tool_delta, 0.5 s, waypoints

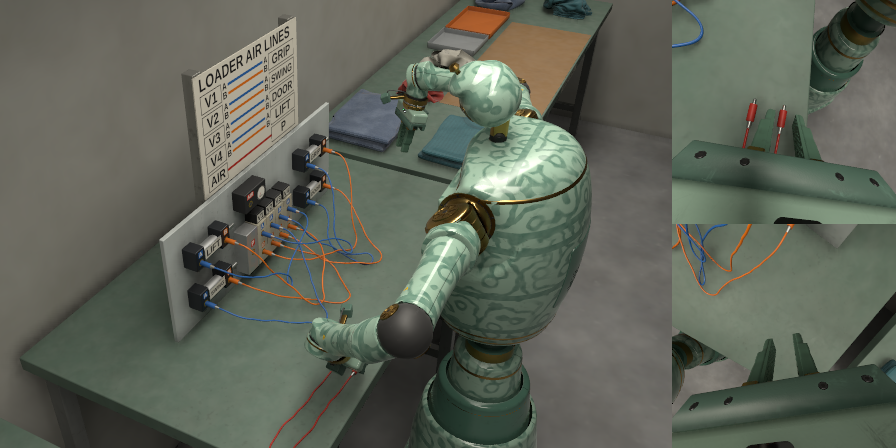R 202 1011 1862, -19 98 -6, -32 0 95, 26. L 56 1199 1185, 31 81 49, 85 -1 -53, 26. Base. Camera 1234, 1 57 82, 100 -1 0

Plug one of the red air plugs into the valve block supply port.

R500500500 L488499517500500500500
